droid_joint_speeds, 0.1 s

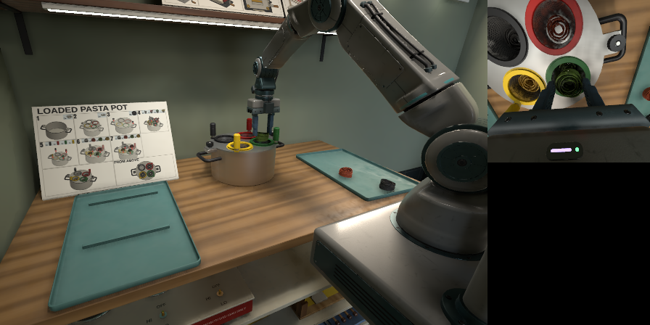R joints -20 43 -23 80 18 60 -6, 654 57 1055, 0 0 -100, -1 -100 0, 49. Torso joints 615. Base. Camera -141 531 1308, 83 -42 -38, -44 -90 2

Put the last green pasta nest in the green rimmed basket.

[0.00, 0.03, 0.01, 0.03, 0.01, -0.05, -0.01, 0.64, 0.000, 0.000, 0.000, 0.00]
